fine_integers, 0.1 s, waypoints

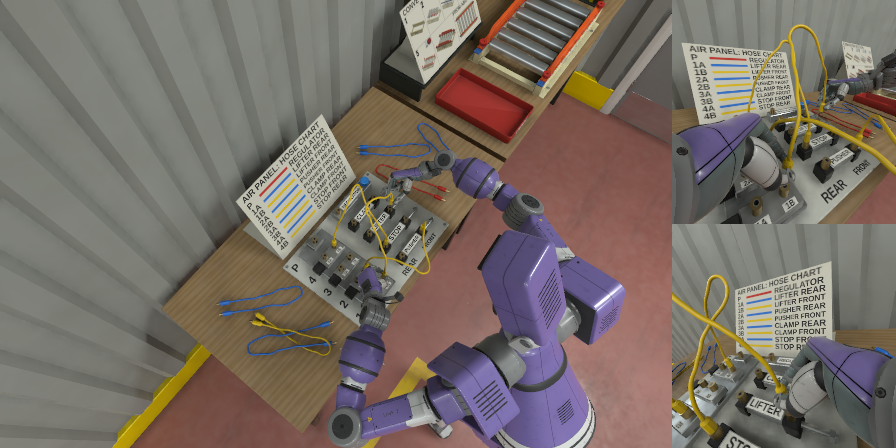R 660 -80 936, -28 69 -67, 92 40 2, 3, tips 15 34 124, 16 57 125, 7 45 62, -10 43 56. L 464 112 936, 6 -62 -78, -100 -1 -6, 3, tips 15 -34 125, 16 -59 125, 6 -46 63, -10 -43 56. Base. Camera 129 499 2370, 36 -23 -90, -59 -81 -2
66012,-7990,93646,-13022,-19990,-5988,253,1493,3370,12375,1593,5718,12513,663,4527,6226,-988,4299,5601,46445,11166,93584,18456,-18646,7090,268,1527,-3437,12455,1574,-5850,12532,611,-4559,6263,-996,-4347,5580,0,0,0

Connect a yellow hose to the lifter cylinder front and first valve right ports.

66036,-8011,93297,-13020,-20033,-5940,0,1862,5870,11374,2009,3363,11334,659,4525,6212,-984,4209,5596,46459,11191,93198,18472,-18663,7092,0,1631,-5151,11850,1814,-4167,11853,678,-4483,6265,-994,-4345,5587,-3,6,-1
